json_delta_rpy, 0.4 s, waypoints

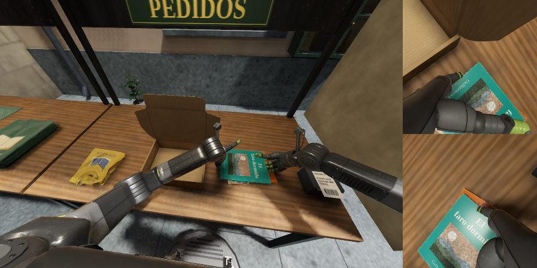R 466 -227 918, 22 83 -51, 36 -56 -75, 96, tips 15 -37 106, 25 136 106, 4 144 111, -14 136 106, -35 120 90. L 464 -102 913, 25 -82 -51, -34 -57 75, 96, tips 80 10 104, 25 -136 106, 5 -141 113, -16 -137 104, -36 -119 90. Base. Camera 73 7 1463, 69 8 -72, 11 -99 0

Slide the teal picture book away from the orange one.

{"right": {"position": {"x": 0.0, "y": -23.2, "z": 4.5}, "rotation": {"roll": -1.6, "pitch": -0.3, "yaw": 5.2}, "thumb": {"thumb_x": 0.1, "thumb_y": 0.0, "thumb_z": 0.1}, "index": {"index_x": 0.1, "index_y": 1.3, "index_z": -1.3}, "middle": {"middle_x": 0.8, "middle_y": -6.0, "middle_z": 4.2}, "ring": {"ring_x": -3.2, "ring_y": 0.2, "ring_z": 0.1}}, "left": {"position": {"x": -8.6, "y": 6.3, "z": 2.9}, "rotation": {"roll": 1.5, "pitch": 0.0, "yaw": 1.1}, "thumb": {"thumb_x": -0.1, "thumb_y": 0.1, "thumb_z": 0.1}, "index": {"index_x": -0.1, "index_y": -1.7, "index_z": -2.2}, "middle": {"middle_x": -1.1, "middle_y": -3.8, "middle_z": -3.9}, "ring": {"ring_x": 0.0, "ring_y": 0.6, "ring_z": 1.6}, "little": {"little_x": -0.1, "little_y": -0.2, "little_z": -0.3}}, "base": {"forward": -0.1, "left": -0.1, "turn_left": 0.0}}
